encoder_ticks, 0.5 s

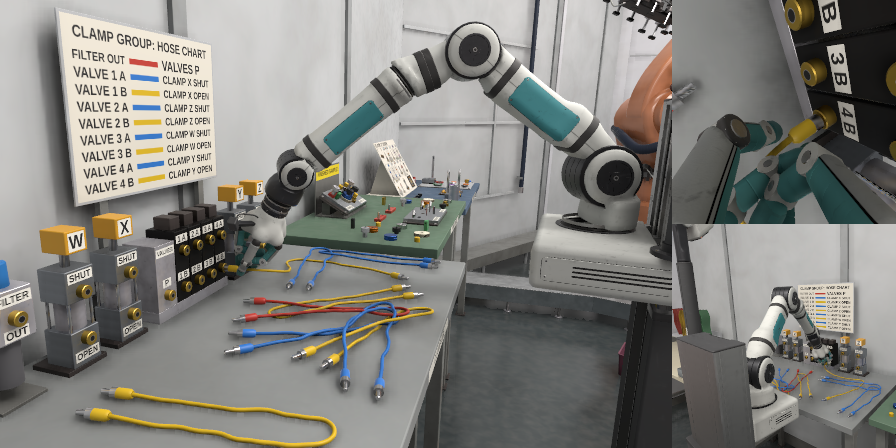R joints -22 44 86 -21 23 106, 751 240 59, 50 5 -87, 36 -92 15, 25, tips 0 -16 147, -20 7 93, 12 17 146, -14 19 147, 12 4 124. Torso joints 670. Base. Camera 123 1132 393, 40 -89 -22, -91 -42 1
1799,2545,3025,1808,2308,3253,25,0,-16,147,-20,7,93,12,17,146,-14,19,147,12,4,124,670,0,0,2048

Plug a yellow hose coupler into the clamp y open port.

1792,2481,3087,1802,2312,3265,24,0,-16,147,-20,7,94,12,17,146,-14,20,147,13,4,124,670,0,0,2048
